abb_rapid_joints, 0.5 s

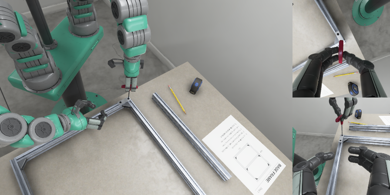R joints 46 6 19 28 16 25 -34, 435 -353 119, 37 78 -50, 90 -43 0, 30, tips 0 -24 129, 12 23 131, -12 23 130. L joints -45 11 2 15 -2 28 -27, 508 -216 143, 2 -7 -100, -35 93 -7, 4, tips 0 10 145, 12 -12 146, -12 -11 146. Camera 652 -672 786, -9 55 -83, 94 31 11
T_ROB_R: MoveAbsJ [45.9,6.5,19.5,28.2,16.1,25.0,-33.5], vmax, fine, tool0;
T_ROB_R: g_MoveTo 30.0;
T_ROB_R: Set_thumb [0.0,-23.9,129.4];
T_ROB_R: Set_index [11.5,23.2,130.6];
T_ROB_R: Set_middle [-11.5,23.3,130.3];
T_ROB_L: MoveAbsJ [-45.1,11.2,2.1,14.6,-1.5,28.2,-26.5], vmax, fine, tool0;
T_ROB_L: g_MoveTo 4.2;
T_ROB_L: Set_thumb [0.0,9.9,144.6];
T_ROB_L: Set_index [11.5,-11.6,146.3];
T_ROB_L: Set_middle [-11.5,-11.3,146.3];

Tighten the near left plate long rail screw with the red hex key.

T_ROB_R: g_MoveTo 30.3;
T_ROB_R: Set_index [11.5,23.3,130.5];
T_ROB_R: Set_middle [-11.5,23.4,130.2];
T_ROB_L: MoveAbsJ [-50.0,12.3,5.9,12.7,-5.5,30.6,-88.2], vmax, fine, tool0;
T_ROB_L: g_MoveTo 0.0;
T_ROB_L: Set_thumb [0.0,-18.0,127.7];
T_ROB_L: Set_index [11.5,15.5,131.4];
T_ROB_L: Set_middle [-11.5,14.2,132.8];
